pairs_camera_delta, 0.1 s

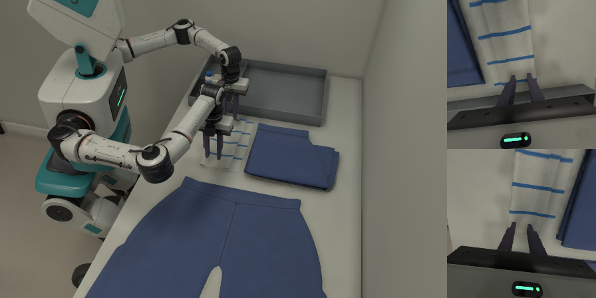R -35 18 1391, 0 72 69, 97 17 -18, 31. L 24 -133 1550, 0 73 69, -97 -18 19, 31. Base. Camera 1009, 1 -73 -69

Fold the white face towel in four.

R: position x=-20 y=+1 z=+0 rotation rx=-0.1 ry=-0.2 rz=+0.2 | L: position x=-20 y=-6 z=+6 rotation rx=+0.0 ry=-0.2 rz=+0.0 | base forward=+0 left=+0 turn_left=+0.0
